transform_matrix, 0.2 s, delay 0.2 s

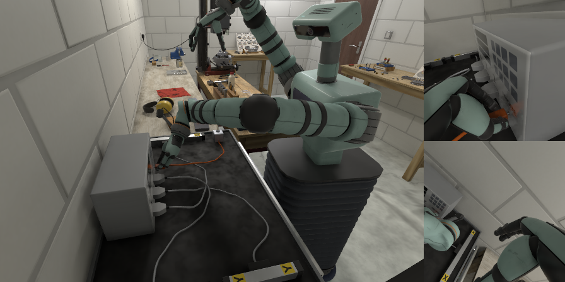R 466 -9 365, 0 0 -100, 100 0 0, 81, tips 13 -10 103, 18 89 104, 3 89 105. L 636 179 46, 59 8 -81, 15 -99 1, 3, tips 13 -28 104, 13 -48 106, 6 -38 53. Base. Camera 519 741 468, -8 -86 -51, -100 8 1
right matrix: -0.001 1.000 -0.002 0.466 1.000 0.001 0.000 -0.009 0.000 -0.002 -1.000 0.365; gripper: 0.081; thumb: 0.013 -0.010 0.103; index: 0.018 0.089 0.104; middle: 0.003 0.089 0.105
left matrix: 0.795 0.154 0.586 0.636 0.132 -0.988 0.081 0.179 0.592 0.013 -0.806 0.046; gripper: 0.003; thumb: 0.013 -0.028 0.104; index: 0.013 -0.048 0.106; middle: 0.006 -0.038 0.053
base: 0.000 0.000 0.000

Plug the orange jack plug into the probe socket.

right matrix: -0.001 1.000 -0.004 0.467 1.000 0.001 -0.001 -0.009 -0.001 -0.004 -1.000 0.365
left matrix: 0.795 0.154 0.587 0.642 0.132 -0.988 0.081 0.179 0.593 0.013 -0.805 0.045; gripper: 0.000; thumb: 0.018 -0.061 0.086; index: 0.021 -0.014 0.084; middle: 0.006 -0.037 0.053
